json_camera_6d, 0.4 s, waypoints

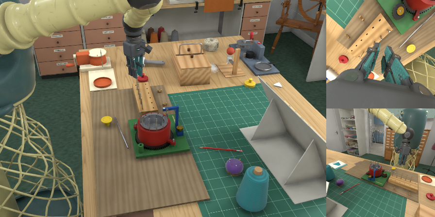R -121 -160 1440, -1 81 58, -73 39 -56, 16. Base. Camera 919, 0 -81 -58
{"arm": {"position": [-0.121, -0.160, 1.440], "rotation": [0.678, 0.430, -0.596, -0.735, 0.390, -0.555], "gripper": 0.016}, "base": [0.000, 0.000, 0.000]}

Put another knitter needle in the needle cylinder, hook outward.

{"arm": {"position": [-0.129, -0.203, 1.546], "rotation": [0.268, 0.564, -0.781, -0.963, 0.148, -0.224], "gripper": 0.016}, "base": [0.000, 0.000, 0.000]}
